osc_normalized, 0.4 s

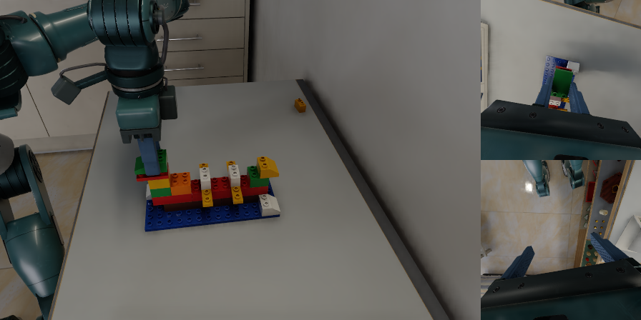R 351 -34 285, 0 0 -100, 0 100 0, 110. L 246 421 123, 0 0 -100, -96 27 0, 31. Base. Camera 652 377 463, -68 32 -66, 41 91 2

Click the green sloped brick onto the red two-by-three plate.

[0.000, 0.000, 0.000, 0.000, 0.000, 0.000, -1.00, 0.004, -0.006, -0.041, 0.000, 0.000, 0.000, 0.61, 0.000, 0.000, 0.000]
